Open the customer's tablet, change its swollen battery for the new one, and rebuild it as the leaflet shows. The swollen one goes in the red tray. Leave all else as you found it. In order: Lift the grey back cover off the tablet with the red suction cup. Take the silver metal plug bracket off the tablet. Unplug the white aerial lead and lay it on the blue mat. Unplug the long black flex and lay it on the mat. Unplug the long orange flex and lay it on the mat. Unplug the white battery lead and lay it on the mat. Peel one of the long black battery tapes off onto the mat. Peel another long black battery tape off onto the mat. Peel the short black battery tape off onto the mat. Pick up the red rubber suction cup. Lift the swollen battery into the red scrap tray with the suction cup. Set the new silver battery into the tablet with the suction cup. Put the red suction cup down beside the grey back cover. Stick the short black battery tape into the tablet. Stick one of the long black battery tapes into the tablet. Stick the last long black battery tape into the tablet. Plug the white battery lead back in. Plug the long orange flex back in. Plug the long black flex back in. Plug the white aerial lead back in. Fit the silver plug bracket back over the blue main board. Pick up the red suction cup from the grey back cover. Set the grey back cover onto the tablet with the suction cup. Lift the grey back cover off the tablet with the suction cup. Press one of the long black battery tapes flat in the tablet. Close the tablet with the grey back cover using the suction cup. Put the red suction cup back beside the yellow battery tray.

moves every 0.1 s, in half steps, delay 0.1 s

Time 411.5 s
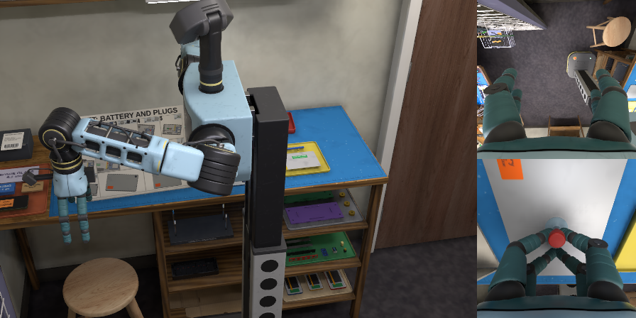C536 R486835704499600500597501525005t518490629i519511630m481504631r481494631e464713730 L421711488499600502484498599112t519566631i519434631m481434631r481566631e492678487

R502506501499500502500
R502504501498500503500
R502504501498500506500
R503504502497500508500
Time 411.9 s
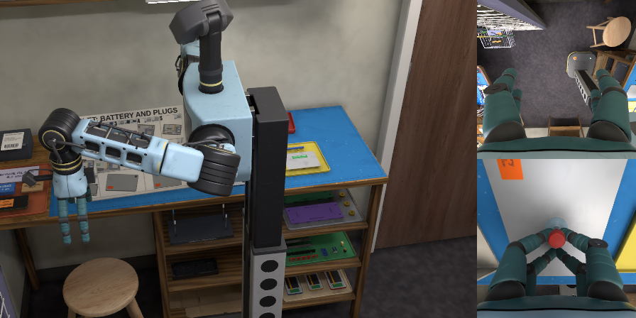C536 R486835704498600500597502525005t518490629i519511630m481504631r481494631e464713730 L421711488499600502484498599112t519566631i519434631m481434631r481566631e492678487

R503506502496500509500
R503506502496500509500
R504504501497500510500
R504504501498500509500
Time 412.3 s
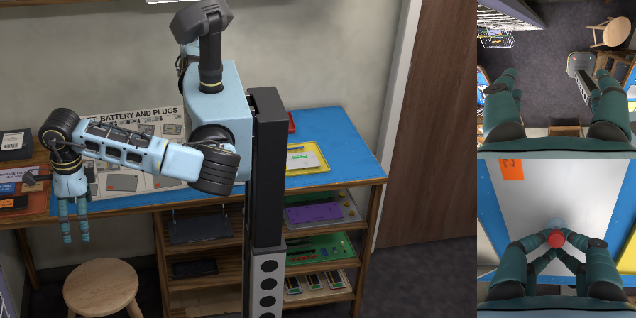C536 R486834704493600499597508525005t518489630i519510630m481504631r481494631e464714730 L421711488499600502484498599112t519566631i519434631m481434631r481566631e492678487

R504506501498500509500
R504506501496500509500
R504504501496500509500
R504504501496500509500
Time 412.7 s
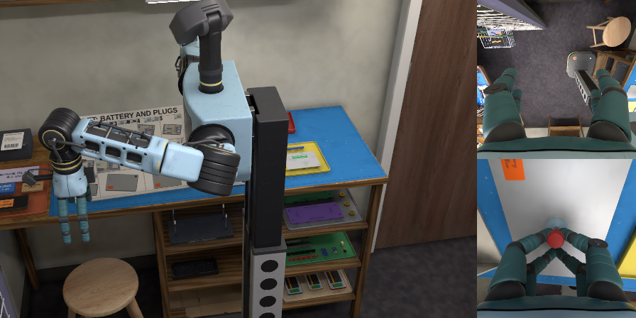C536 R486834704488599498596512525005t518489630i519510630m481504631r481494631e464716730 L421711488499600502484498599112t519566631i519434631m481434631r481566631e492678487

R504504501497500510500
R504506501
R504506501498500509500
R504504501496500509500
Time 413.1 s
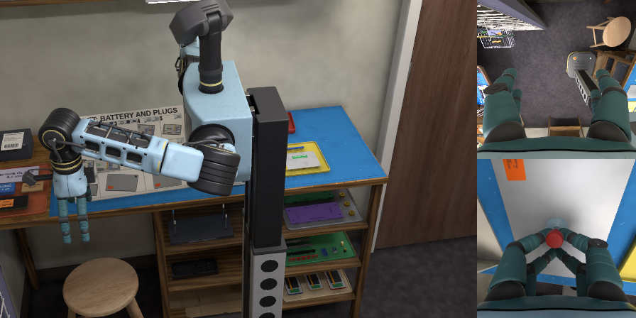C536 R487834704483598497595517525005t518489630i519510629m481504631r481494631e464718730 L421711488499600502484498599112t519566631i519434631m481434631r481566631e492678487

R504504501496500509500
Ri500467478
R503506502
R503506502499500502500
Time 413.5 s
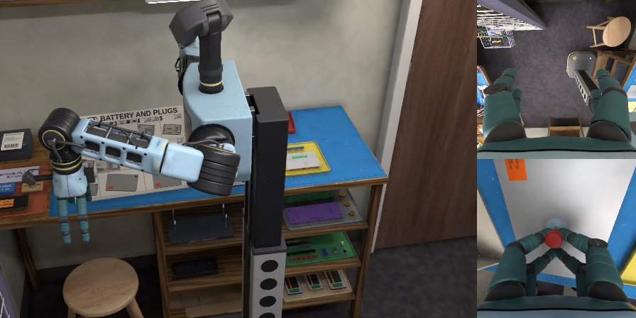C536 R487834705479598496595521525005t518488630i519509629m481504631r481494631e464719730 L421711488499600502484498599112t519566631i519434631m481434631r481566631e492678487

hold
hold
hold
R502500501
hold
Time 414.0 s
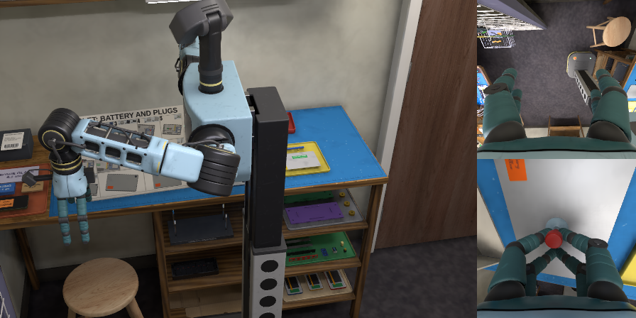C536 R487834705479598496594522525005t518488630i519509629m481504631r481494631e464719730 L421711488499600502484498599112t519566631i519434631m481434631r481566631e492678487

R503496502
R503494502
R502492504501500496500
R500490503502500491500
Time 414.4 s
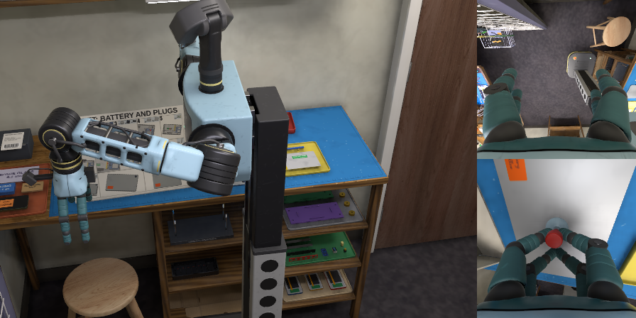C536 R487833705479598495595521525005t518489630i519510629m481504631r481494631e464718730 L421711488499600502484498599112t519566631i519434631m481434631r481566631e492678487

R499490504503500487500
R496490505501500486500e497470500 Le500500500
R498490506500500487500
R499492504500498490500
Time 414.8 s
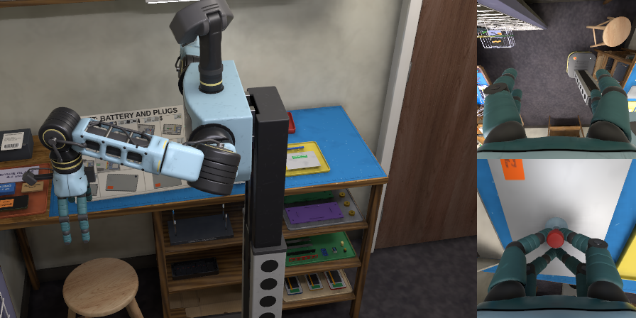C536 R487832706487599496596513525005t518489630i519510630m481504631r481494631e464713730 L421711488499600502484498599112t519566631i519434631m481434631r481566631e492678487

hold
R500498500
R501498498501500498500
hold
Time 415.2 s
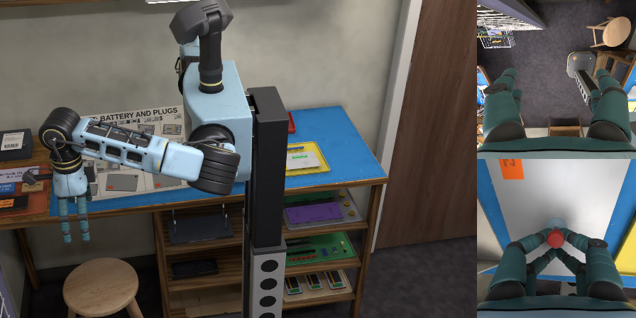C536 R487831706490599496596511526005t518489630i519510630m481504631r481494631e464712730 L421711488499600502484498599112t519566631i519434631m481434631r481566631e492678487

hold
hold
hold
R500502500
R500506497501500498500
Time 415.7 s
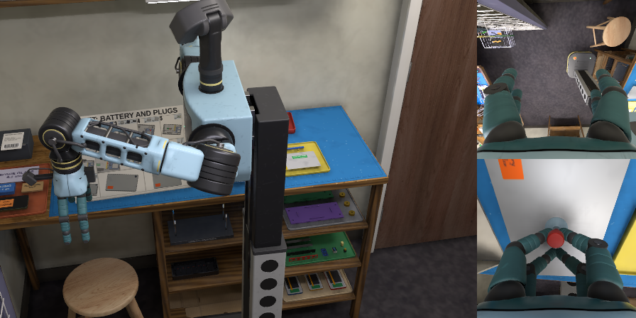C536 R487831706490599497596510525005t518489630i519510630m481504631r481494631e464712730 L421711488499600502484498599112t519566631i519434631m481434631r481566631e492678487

R500508497
R499508494501502496500
R499506494
R499506494
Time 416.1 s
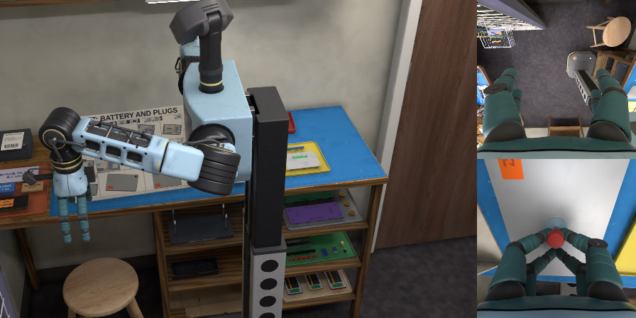C536 R487833705492600497596509525005t518489630i519510630m481504631r481494631e463713730 L421711488499600502484498599112t519566631i519434631m481434631r481566631e492678487

R499506494501500498500
R501508496501500498500
R501506496501500498500
R501502498
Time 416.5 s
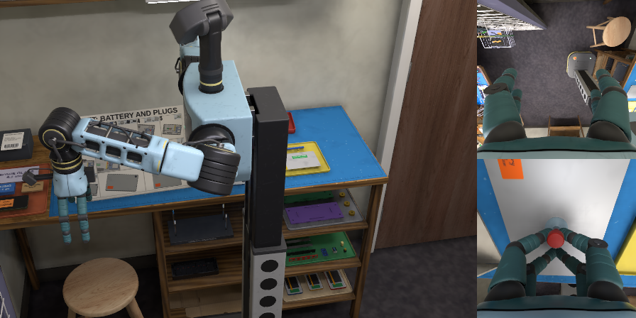C536 R486834705493600498597507525005t518489630i519510630m481504631r481494631e463714730 L421711488499600502484498599112t519566631i519434631m481434631r481566631e492678487

hold
hold
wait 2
R502502501
R502504501
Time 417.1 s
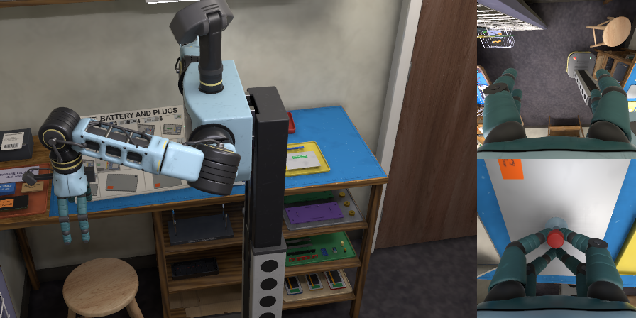C536 R486834704493600498597507525005t518489630i519510630m481504631r481494631e463714730 L421711488499600502484498599112t519566631i519434631m481434631r481566631e492678487

R501506498
hold
R501504498
R503504500499500504500
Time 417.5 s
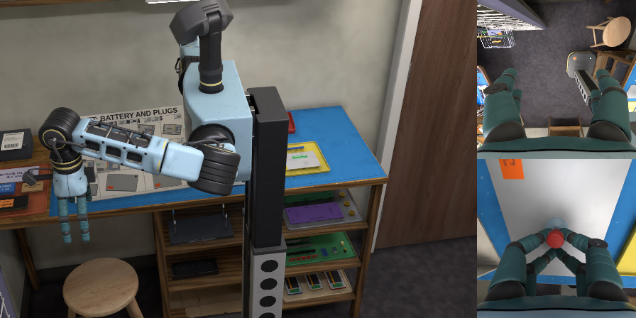C536 R486835704493600498597507525005t518489630i519510630m481504631r481494631e463715730 L421711488499600502484498599112t519566631i519434631m481434631r481566631e492678487

R503504500498500506500
R504502501497500510500
R504502501497500510500
R504502501496500512500
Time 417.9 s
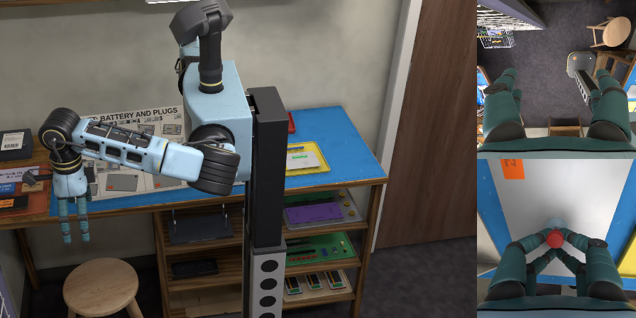C536 R487834705488599497596512525005t518489630i519510630m481504631r481494631e463716730 L421711488499600502484498599112t519566631i519434631m481434631r481566631e492678487

R504502501496500512500
R506502499496500512500
R507502500496500512500
R504502501497500510500
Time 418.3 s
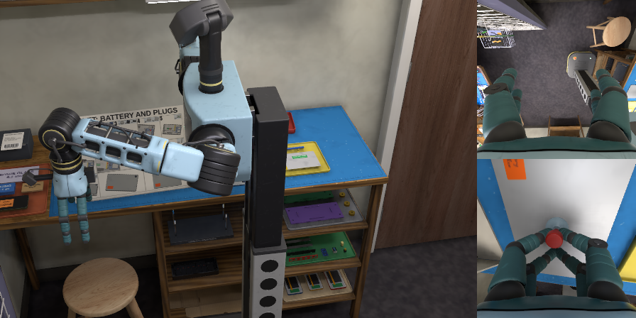C536 R487834705482598496595518525005t518489630i519510630m481504631r481494631e463718730 L421711488499600502484498599112t519566631i519434631m481434631r481566631e492678487

R507502500499500512500
R507502500497500513500
R507502500497500513500
R506502502496500512500
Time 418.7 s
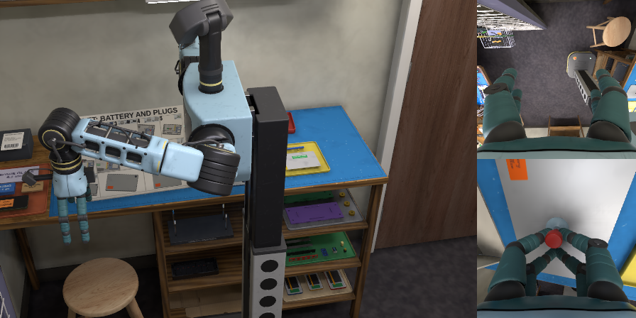C536 R487834705476597495594525525005t518488630i519510629m481504631r481494631e463721730 L421711488499600502484498599112t519566631i519434631m481434631r481566631e492678487

R504502501496502512500
R506504502496500512500
R507502500497500513500
R507502500497500513500
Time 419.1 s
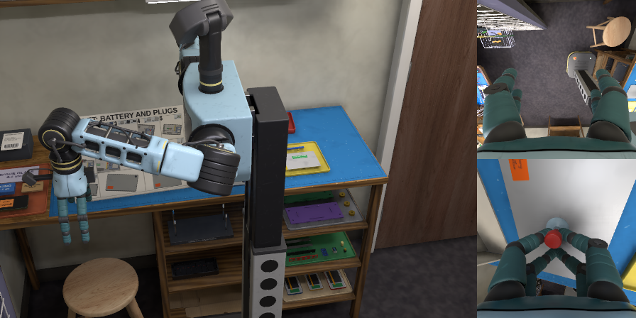C536 R488833705469595493592532524005t518488630i519509629m481504631r481494631e464724729 L421711488499600502484498599112t519566631i519434631m481434631r481566631e492678487

R507502500496500512500
R504504501496500512500
R504504501496500512500
R504504501496500512500i500468479
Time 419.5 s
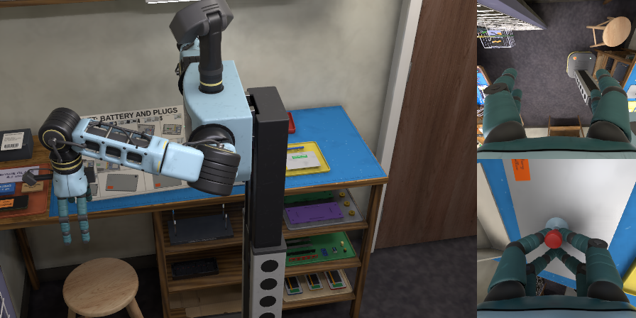C536 R489833705464593492590537524005t518488630i519509629m481504631r481494631e464727729 L421711488499600502484498599112t519566631i519434631m481434631r481566631e492678487

R504504501496500512500
R504502501496500512500
R504504501497502510500
R504504501498502509500
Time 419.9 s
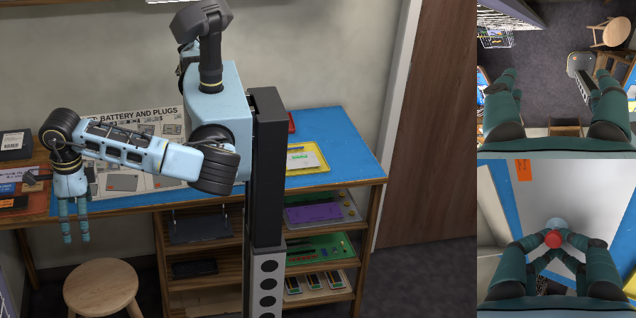C536 R489833705457590491587544523005t518488630i519509629m481504631r481494631e465730728 L421711488499600502484498599112t519566631i519434631m481434631r481566631e492678487

hold
hold
R500502500
hold
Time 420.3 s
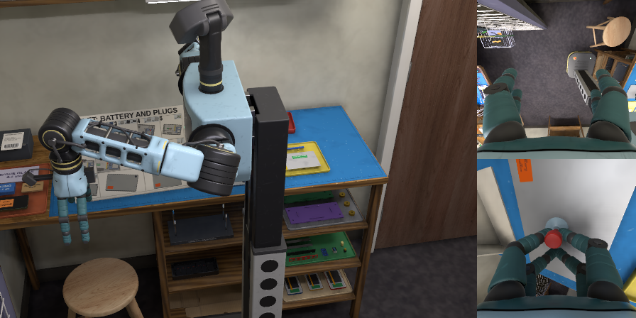C536 R489832705455589491586545522005t518488630i519509629m481504631r481494631e465732728 L421711488499600502484498599112t519566631i519434631m481434631r481566631e492678487

hold
hold
R502498501
hold
R500496500
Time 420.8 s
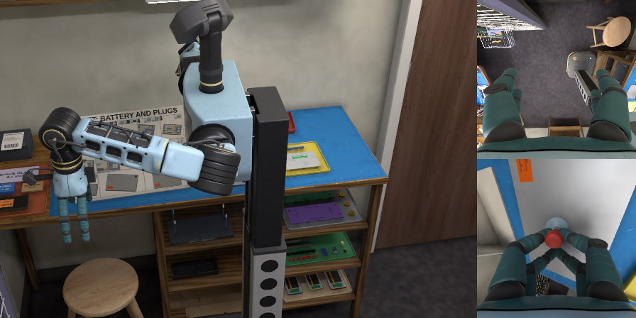C536 R489832705456589491586545522005t518488630i519510629m481504631r481494631e465731728 L421711488499600502484498599112t519566631i519434631m481434631r481566631e492678487

R500496500
R500494500
R501494498
R501494498
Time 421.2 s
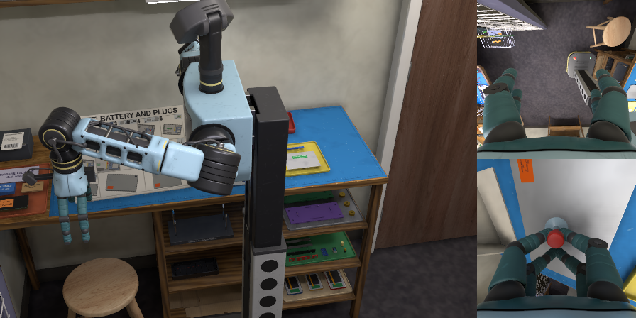C536 R489831705456589490586545522005t518489629i519510630m481504631r481494631e465730728 L421711488499600502484498599112t519566631i519434631m481434631r481566631e492678487

R501494498
hold
hold
hold
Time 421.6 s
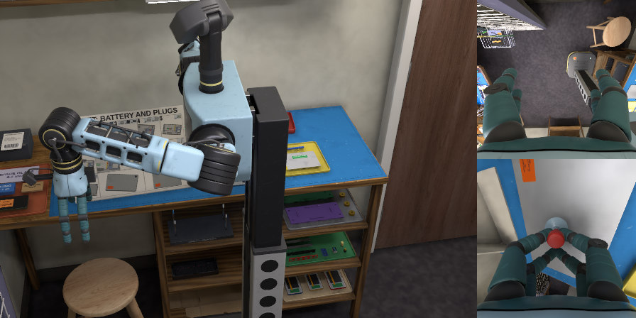C536 R489831705455589490586545522005t518489629i519510630m481504631r481494631e465730728 L421711488499600502484498599112t519566631i519434631m481434631r481566631e492678487

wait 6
R492498514502500497500
R482496527503500492500
R472494539506500489500
R466494547505500486500
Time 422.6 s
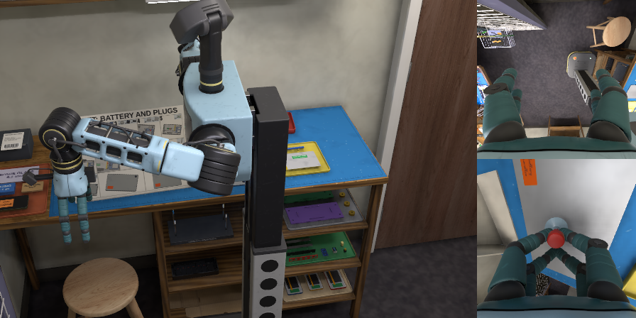C536 R488831707458590492587543523005t518489629i519510630m481504631r481494631e464725729 L421711488499600502484498599112t519566631i519434631m481434631r481566631e492678487

R464494550507500485500
R460494555508500483500
R462494556508500483500
R462496556508500483500i500466477
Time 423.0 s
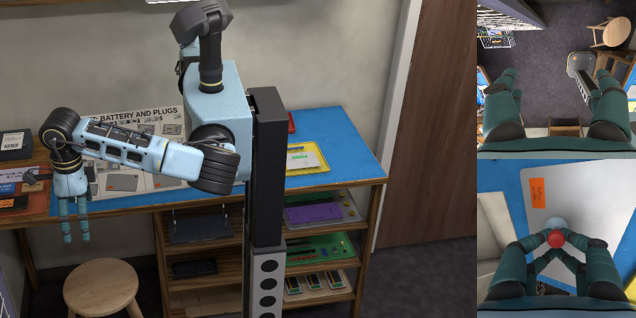C536 R482830716466594495591534524005t518489629i519510630m481504631r481494631e463714730 L421711488499600502484498599112t519566631i519434631m481434631r481566631e492678487

R463498558505500484500
R461498558503500482500
R461498558502500481500
R462498556505500481500
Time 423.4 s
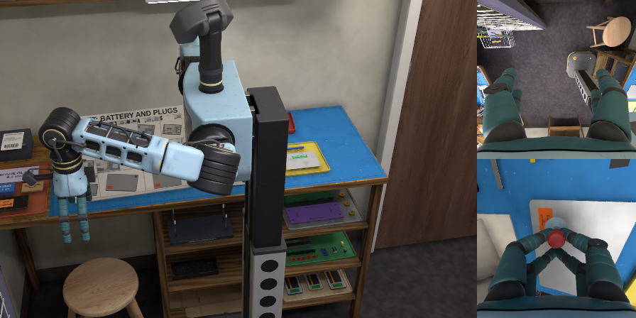C536 R474830726476597497594523525005t518489629i519510630m481504631r481494631e463707729 L421711488499600502484498599112t519566631i519434631m481434631r481566631e492678487

R462496556505500481500
R461496551507500480500
R461498548507500480500
R462498544510500480500
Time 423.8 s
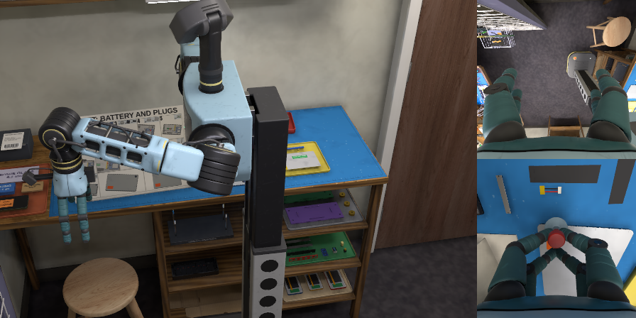C536 R469830734486599500596513526005t518489629i519510630m481504631r481494631e463702729 L421711488499600502484498599112t519566631i519434631m481434631r481566631e492678487

R460500540510500480500
R456498534511500483500
R450498529507502485500
R445498523504502488500
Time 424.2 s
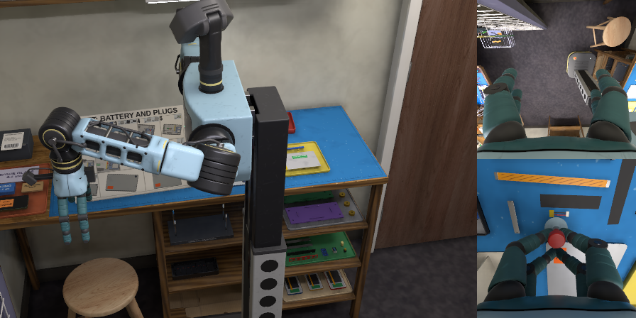C536 R462831741497600506597501526005t518489629i519510630m481504631r481494631e460701728 L421711488499600502484498599112t519566631i519434631m481434631r481566631e492678487

R437498520502502491500
R435496516500500493500
R433496515500500497500
R435498513497500500500
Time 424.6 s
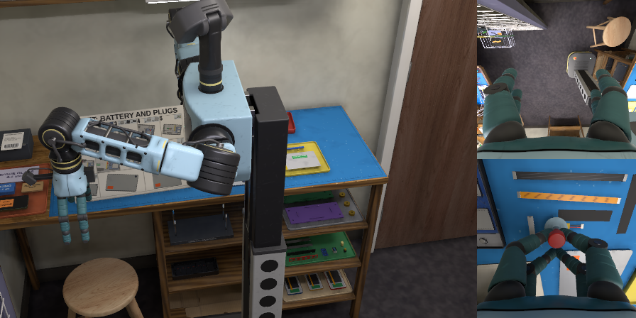C536 R452831744503600506597496525005t518489629i519510630m481504631r481494631e455701727 L421711488499600502484498599112t519566631i519434631m481434631r481566631e492678487

R435498513496502502500
R434498510
R434498510498502503500
R434498507498502503500
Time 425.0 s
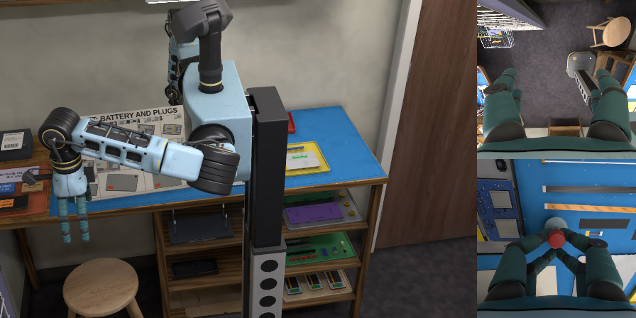C536 R440830746503600504597496525005t518489629i519510630m481504631r481494631e455703728 L421711488499600502484498599112t519566631i519434631m481434631r481566631e492678487

R434498505498502503500
R432498500498502503500
R434500495
R433500492498500503500
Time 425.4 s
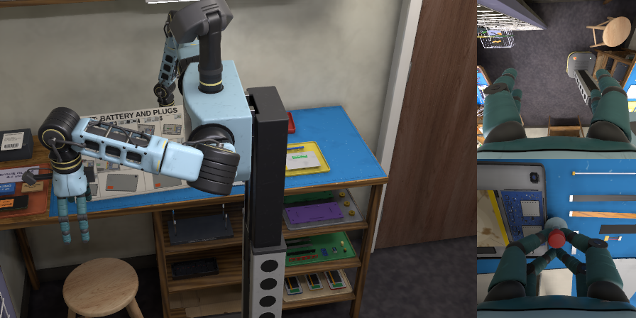C536 R429830747501600503597498523005t518489629i519510630m481504631r481494631e455706728 L421711488499600502484498599112t519566631i519434631m481434631r481566631e492678487

R433500492498500503500
R433500489
R433498489
R433498489499500502500t500522488i500466476
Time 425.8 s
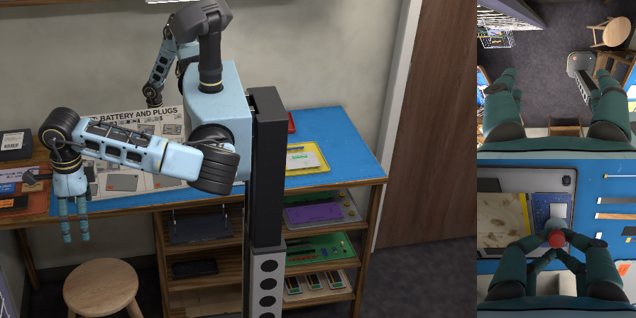C536 R416831745500600501597499524005t518489629i519510630m481504631r481494631e455711728 L421711488499600502484498599112t519566631i519434631m481434631r481566631e492678487

R433498489498502503500
R433498489
R434498490
R437498490499500502500
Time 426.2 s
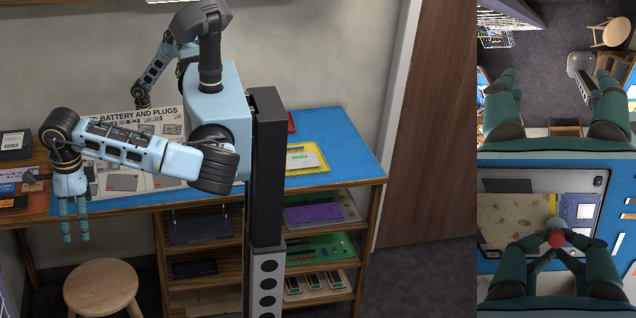C536 R406830744500600500597500523005t518489629i519510630m481504631r481494631e455718728 L421711488499600502484498599112t519566631i519434631m481434631r481566631e492678487

R440500489
R443502489499500502500
R452504491
R460504492
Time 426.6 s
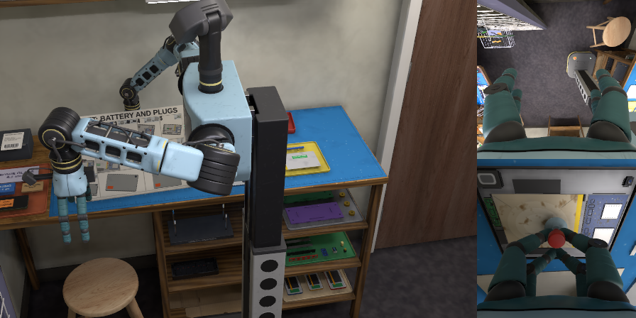C536 R396831743499600499597501523005t518489629i519510630m481504631r481494631e455728727 L421711488499600502484498599112t519566631i519434631m481434631r481566631e492678487

R476504495
R488502496
hold
R500498500
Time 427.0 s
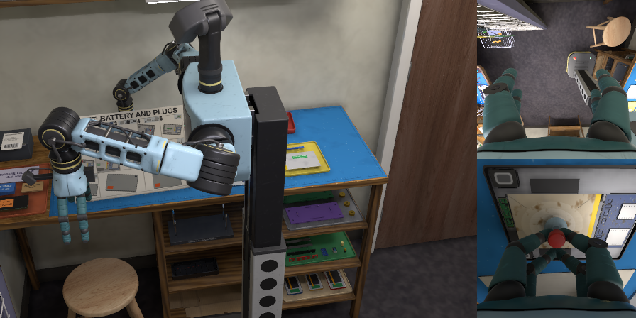C536 R392832742499600499597501523005t518489629i519510630m481504631r481494631e454731726 L421711488499600502484498599112t519566631i519434631m481434631r481566631e492678487

hold
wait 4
R504496498
hold
hold
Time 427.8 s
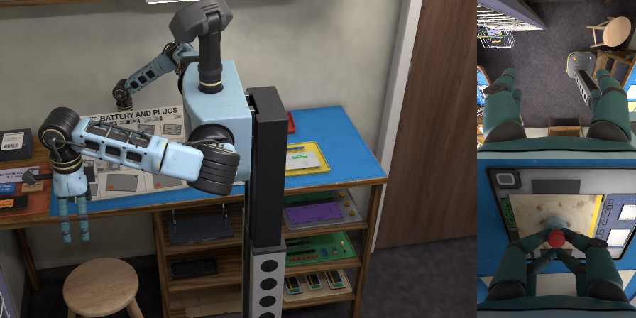C536 R392831742499600499597501523005t518489629i519510630m481504631r481494631e454731726 L421711488500600502484498599112t519566631i519434631m481434631r481566631e492678487

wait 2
R503500500
R503504500
hold
R503504500
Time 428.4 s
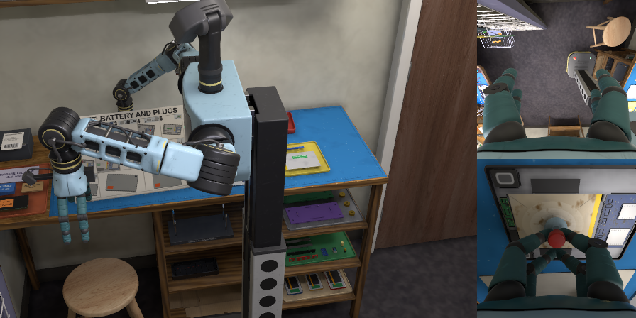C536 R392832742499600499597501523005t518489629i519510630m481504631r481494631e454731726 L421711488499600502484498599112t519566631i519434631m481434631r481566631e492678487

R501504498
R501506498
R501506498
R503506500
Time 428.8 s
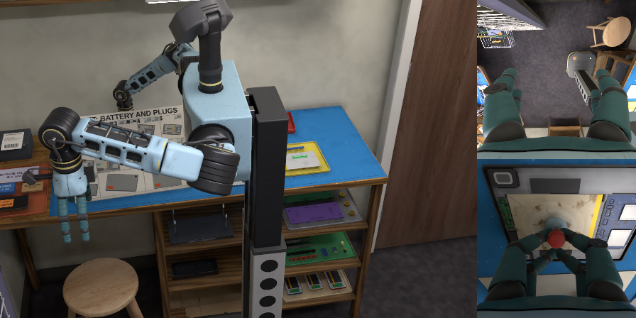C536 R392833742499600499597501523005t518489629i519510630m481504631r481494631e454732726 L421711488499600502484498599112t519566631i519434631m481434631r481566631e492678487

R503504500
R503504500
R503504500
R503504500
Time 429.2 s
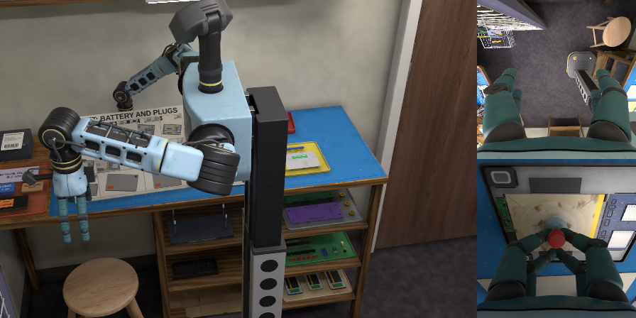C536 R392834742499600499597501523005t518489629i519510630m481504631r481494631e454733726 L421711488499600502484498599112t519566631i519434631m481434631r481566631e492678487

R503504500
R503504500
R501506498
hold
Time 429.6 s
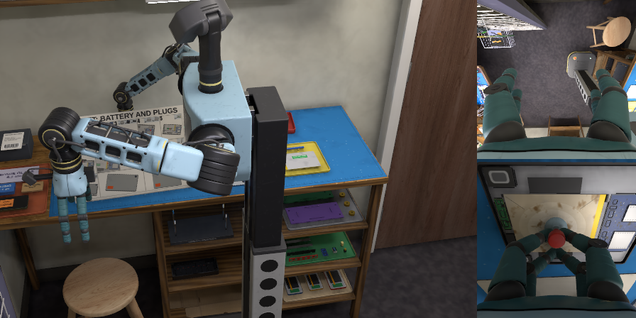C536 R392835742499600499597501523005t518489629i519510630m481504631r481494631e454734725 L421711488499600502484498599112t519566631i519434631m481434631r481566631e492678487

hold
R503498500
hold
hold
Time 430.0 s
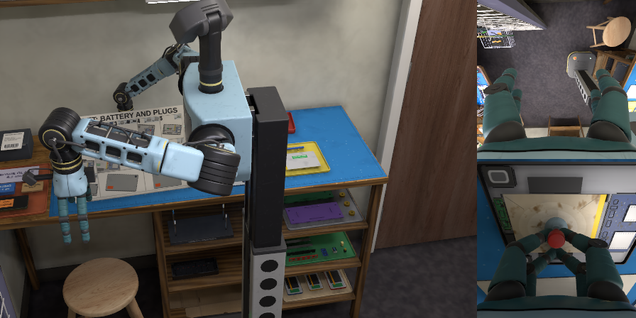C536 R392835742499600499597501523005t518489629i519510630m481504631r481494631e454734725 L421711488499600502484498599112t519566631i519434631m481434631r481566631e492678487

Rt500522489i499465475
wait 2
R501500498
R501502498
R501504498
R503506500
hold
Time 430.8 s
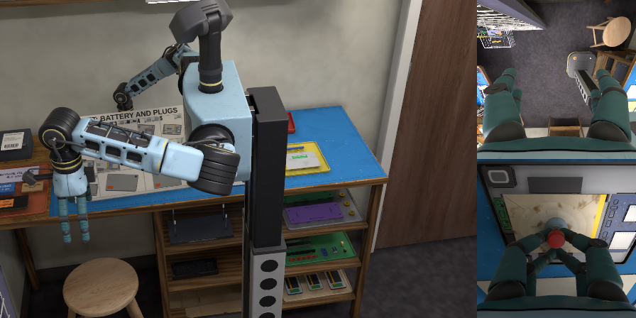C536 R392835742499600499597501523005t518489630i519510630m481504631r481494631e454734725 L421711488499600502484498599112t519566631i519434631m481434631r481566631e492678487

R503504500
hold
hold
R503506500
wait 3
R502500501500500500500
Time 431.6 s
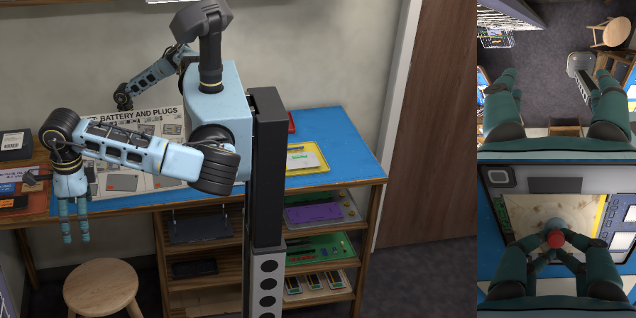C536 R392835742499600500597501523005t518489630i519510630m481504631r481494631e454734725 L421711488499600502484498599112t519566631i519434631m481434631r481566631e492678487

hold
R503502500498500499500
hold
R501500498
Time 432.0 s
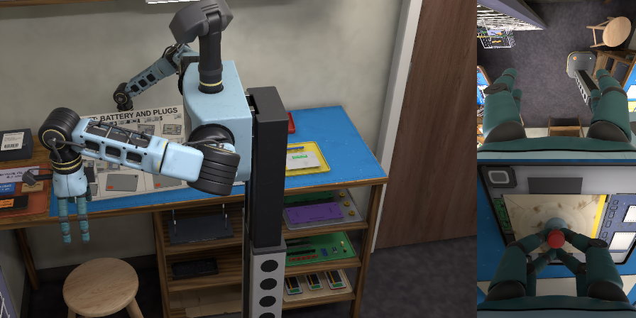C536 R392835742499600500597501523005t518489630i519510630m481504631r481494631e454734725 L421711488499600502484498599112t519566631i519434631m481434631r481566631e492678487

R501498498
hold
R503496500
R503494500
hold
